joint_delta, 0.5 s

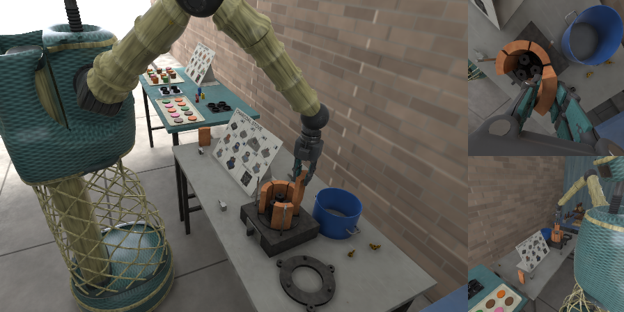R joints 151 40 -17 100 -36 -42 -38, 630 -638 294, 0 0 -100, 50 -87 0, 27. Torso joints 705. Base. Camera 14 -1231 892, 41 73 -54, 88 -47 3

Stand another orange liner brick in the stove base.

R427517517496480564520487 T501 B500500500
